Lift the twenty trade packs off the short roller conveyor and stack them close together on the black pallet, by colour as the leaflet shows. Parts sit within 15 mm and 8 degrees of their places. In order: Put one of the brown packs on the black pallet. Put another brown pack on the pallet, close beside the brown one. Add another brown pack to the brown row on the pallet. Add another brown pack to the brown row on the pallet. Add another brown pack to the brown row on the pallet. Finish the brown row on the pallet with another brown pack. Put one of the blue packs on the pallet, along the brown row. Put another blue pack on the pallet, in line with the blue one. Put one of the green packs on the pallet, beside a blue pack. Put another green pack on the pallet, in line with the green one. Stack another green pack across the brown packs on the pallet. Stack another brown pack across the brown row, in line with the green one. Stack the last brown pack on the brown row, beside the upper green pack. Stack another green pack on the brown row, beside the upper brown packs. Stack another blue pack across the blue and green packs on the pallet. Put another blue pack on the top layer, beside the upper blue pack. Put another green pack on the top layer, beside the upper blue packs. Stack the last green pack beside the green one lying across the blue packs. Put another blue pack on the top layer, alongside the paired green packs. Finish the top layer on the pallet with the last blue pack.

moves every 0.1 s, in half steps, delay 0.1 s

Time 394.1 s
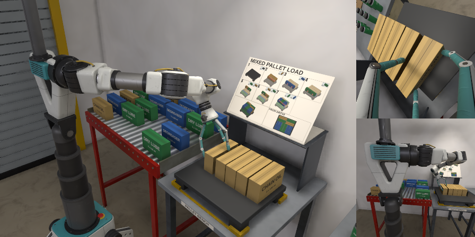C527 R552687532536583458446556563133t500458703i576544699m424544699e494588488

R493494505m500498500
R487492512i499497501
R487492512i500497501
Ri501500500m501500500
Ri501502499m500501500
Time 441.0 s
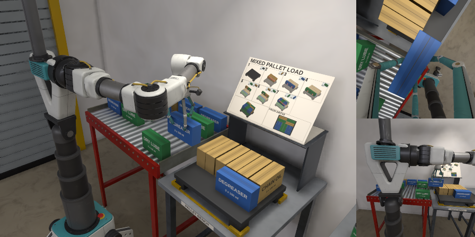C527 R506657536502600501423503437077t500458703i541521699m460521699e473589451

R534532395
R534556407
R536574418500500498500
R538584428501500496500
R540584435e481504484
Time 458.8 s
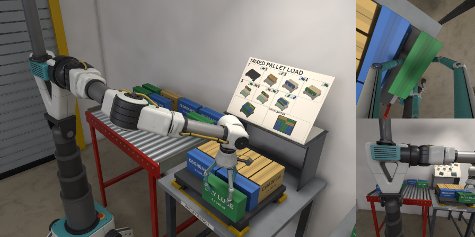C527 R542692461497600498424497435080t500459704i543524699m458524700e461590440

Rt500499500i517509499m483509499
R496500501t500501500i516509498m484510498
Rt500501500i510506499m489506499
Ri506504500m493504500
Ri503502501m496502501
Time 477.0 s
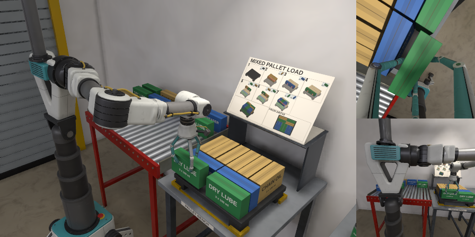C527 R510682498503600501424503435077t500459703i541523699m459523699e451585433

hold
hold
hold
R503500496502498500500
R510508492
R512518490
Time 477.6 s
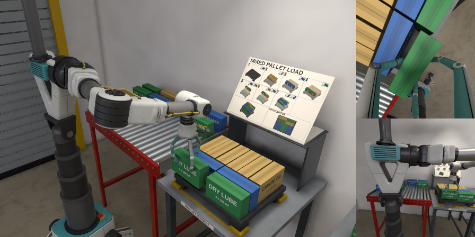C527 R510683498502600502424503435077t500459703i541523699m459523699e451585433

R512524492
R507528495
R502528498500500498500
R498524500
R496516501
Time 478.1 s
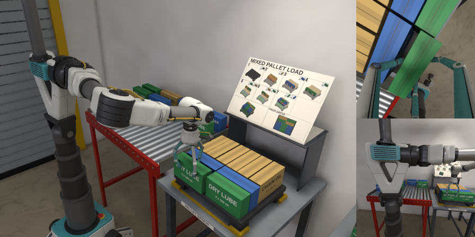C527 R513689497502600502425503434077t500459703i541523699m459523699e453585434

R496508501
hold
hold
hold
Rt500501500i517510500m483510500
Rt500499500
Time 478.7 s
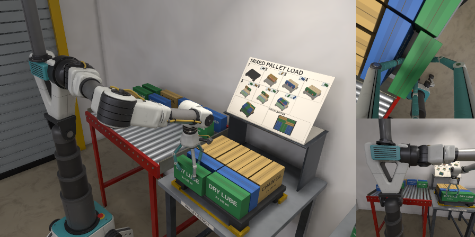C527 R513691497503600502425503434077t500459703i541523699m459523699e454585435

Rt500499500i517509499m483509499
R496500499t500499500i516509498m484509498
Rt500501500i510506500m490506500
hold
Ri504502501m496502501
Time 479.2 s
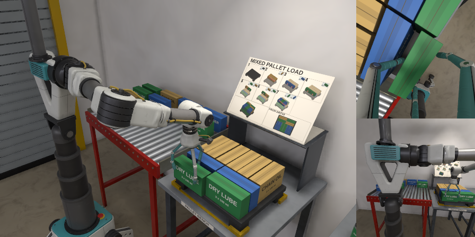C527 R513692497503600502425504434118t500458703i567538699m433538699e454585435

Ri504503501m496503501
R498496502i505503501m495503501
Ri505503500m495503500
Ri504502500m496502500
hold
Ri502501500m498501500
R496496499500500498500
R496488499508500491500
R494480499516500483500e449500471
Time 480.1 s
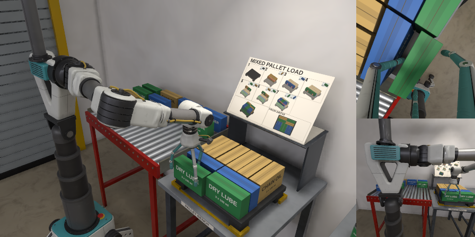C527 R513691497503600502425504434131t500458703i576543699m424543699e452585434

R493476496524500472500e419500456
R491478496527502467500e406502454
R491486496530502463500e399506456
R492492498530502463500e396520460
R492496498532500464500m500501500e397528466
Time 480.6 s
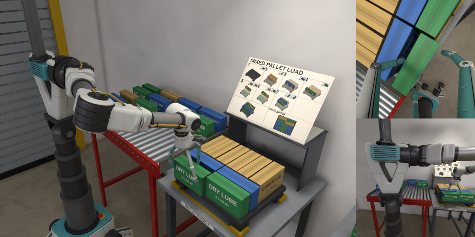C527 R513688497525595520428532438131t500459703i576543699m424543699e433585424

R496498501529500467500e411538475
R506500509521500476500
R518500520513500484500
R525500526
R527498526m501499501
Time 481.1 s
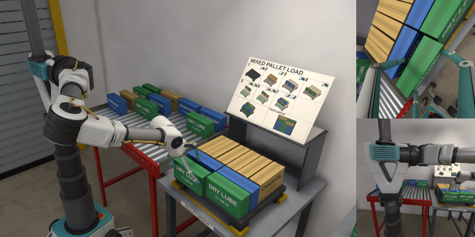C527 R516687499542584535436555446132t500459703i576544699m424545699e422591421

R519498518m502498501
R508498510i499500501m503497501
R494496499i499499501m501498500
R485492493
R485492493
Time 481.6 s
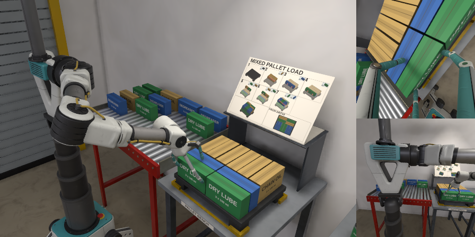C527 R518687501542583536437555446130t500459703i575544700m425543700e424591422

Rm499501500
R496498501i501501500
hold
hold
hold
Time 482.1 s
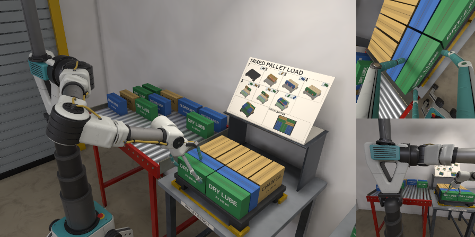C527 R517686500542583536437556446131t500459703i576544700m424543700e423590421

hold
hold
R499498504
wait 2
R496484497t500484496i497498499m505498499
R493466494i492495499m509495499
R488444499496500501500i491495500m510495500e480490496
R487432514491502504500i490494500m511494500
R495436542483502511500t500499500i489494500m512493500
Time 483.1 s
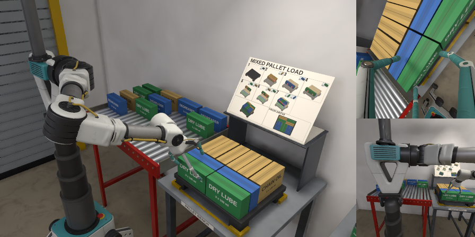C527 R516680499542584535436555445128t500443699i568539700m434538699e420588421

R502448570476502515500i490494500m511494500
R510468596469502520500i490494500m510494500
R514482609464504523500i491495500m505497500
R516490618464506525500i496498500m504497500e692520600
R516494620462506525500m501499500e686536619
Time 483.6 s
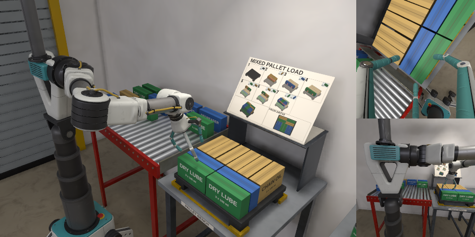C527 R516672515531594517429534438105t500443699i552530699m449530699e451584433

R516494620464504523500i498499500m502499500
R514496619465504521500
R511496621470504516500
R511496623477502512500
R509498624486502507500
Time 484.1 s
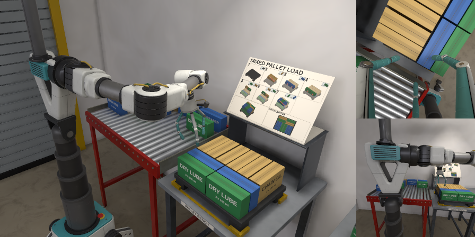C527 R519672539515599492424506436102t500443699i550529699m450529699e483592465

R509496624
R509498624
R511498625500502498500
R511498623
R508496616e525506605
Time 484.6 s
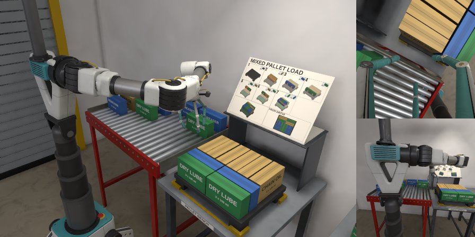C527 R522672567512598487423501436102t500443699i550529699m450529699e495597492

R506496597
R505496575
R502496541
hold
R497496504
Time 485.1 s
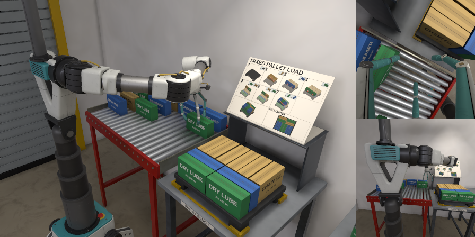C527 R524672584512598487423501437102t500443699i550529699m450529699e497597506

hold
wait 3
R496496497
hold
R496496497
hold
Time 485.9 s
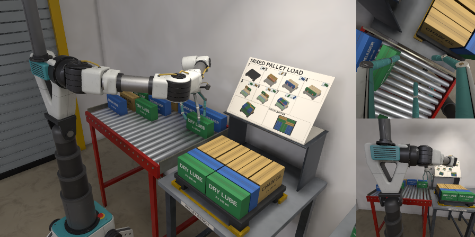C527 R524672584513598487423502437102t500443699i550529699m450529699e497597506

R496498499
hold
B501500500
B508504500
B520512501
B533520502
B541525502
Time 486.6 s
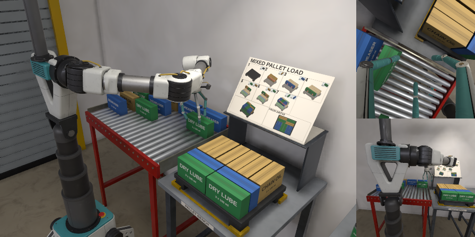C527 R525672589512599488423502436102t500443699i550529699m450529699e499597516

B544527502
B540524502
B530517502
B517508501
R503498486502502500500
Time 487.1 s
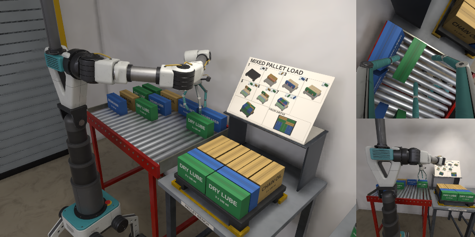C527 R528672616513598487423501436102t500443699i550529699m450529699e503597537

hold
hold
hold
hold
hold
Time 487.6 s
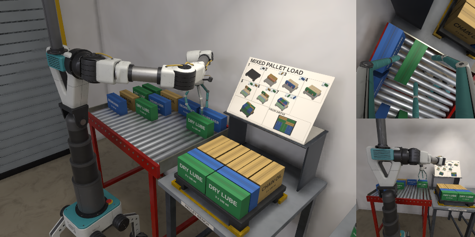C527 R530673614512598488423502436102t500443699i550529699m450529699e503597536

hold
hold
R498498500
hold
hold
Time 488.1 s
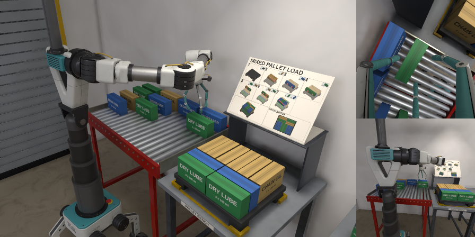C527 R529672615513598488423502436102t500443699i550529699m450529699e503597536

hold
R498520500
R498544500
R498566500
R496572501
R496572501
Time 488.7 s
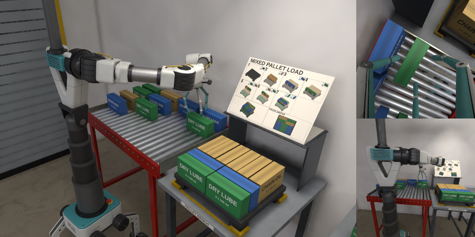C527 R529680615512598487423502436102t500443699i550529699m450529699e503601537

R498566500
R502554502
R502540502
R499522504
hold
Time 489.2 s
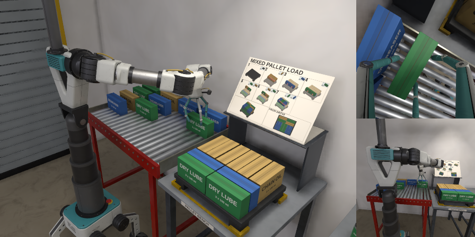C527 R530693615512598487423501436102t500443699i550529699m450529699e503605539

hold
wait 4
R496496501
hold
hold
Rt500517500i491494500m509495500
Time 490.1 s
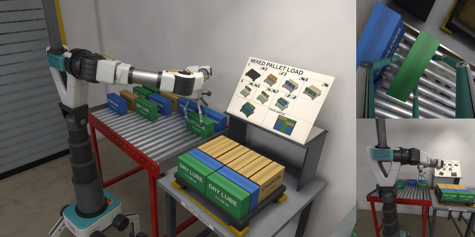C527 R529694616513598488423502436102t500443699i550529699m450529699e503606539

Rt500512502
Rt500511502
Rt500509502i497499500
Rt500512501
Rt500513500i497499500
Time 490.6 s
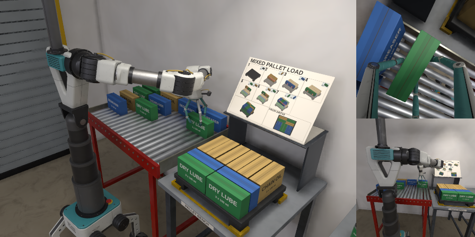C527 R530694616513598488423502436079t500459702i541525700m459525699e503606539

Rt500513499i497497500m501498501
Rt500511499i496495500m502495501
Ri496492500m503492501
Ri496489499m503490500
Ri496487499m504488499
R498498500i496485498m504487498
hold
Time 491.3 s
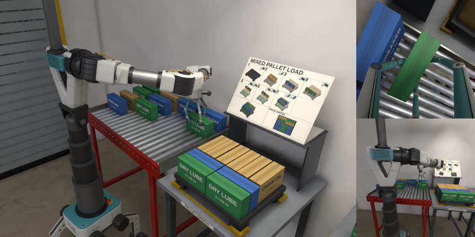C527 R529694616513598488423502436077t500460703i541524700m459523700e503606539

R500494500
R500470500
R498442500
R496412501
R494402501
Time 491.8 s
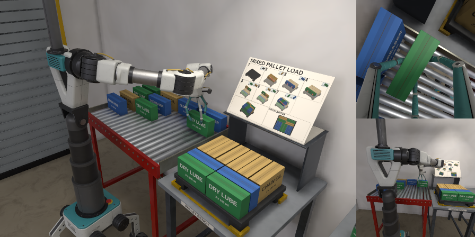C527 R530687616513598488423502436077t500458703i541521699m459521699e503603538

R496424501
hold
hold
R496494499
hold
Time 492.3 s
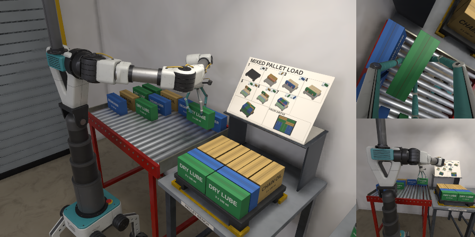C527 R530678616512598488423502436077t500458703i541521699m459521699e503600537

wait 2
R492486482
R486474460
R478456428
R473446406
R472438390
